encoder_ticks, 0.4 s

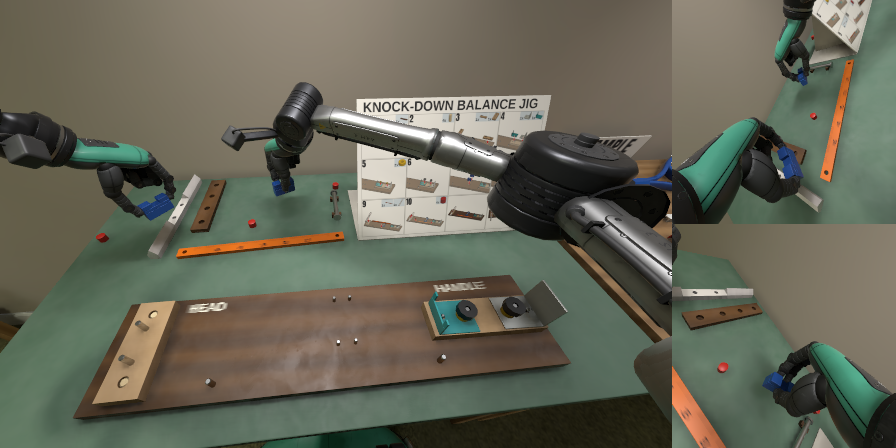R joints 93 14 -84 76 -119 64 -139, 608 71 100, 1 0 -100, 90 43 1, 11, tips 15 35 124, 23 60 125, 6 61 125, -10 42 56, -22 42 51. L joints 112 77 -101 103 104 -56 -16, 520 300 137, 0 0 -100, -77 64 0, 28, tips 16 -17 124, 15 -75 125, 6 -45 63, -10 -43 56, -22 -42 51. Torso joints 233. Base. Head -5 38. Camera 145 -8 436, 69 -7 -72, -9 -100 1
3106,2208,1089,2917,688,2773,472,11,15,35,124,23,60,125,6,61,125,-10,42,56,-22,42,51,3325,2921,896,3225,3227,1410,1861,28,16,-17,124,15,-75,125,6,-45,63,-10,-43,56,-22,-42,51,233,0,0,2048,1990,2480

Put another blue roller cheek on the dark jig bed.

3117,2238,1090,2977,674,2808,534,0,17,51,118,22,51,122,5,52,121,-11,42,56,-22,42,51,3325,2921,896,3225,3226,1410,1862,13,16,-30,122,17,-61,122,6,-45,63,-11,-42,56,-21,-41,51,233,0,0,2048,1991,2480
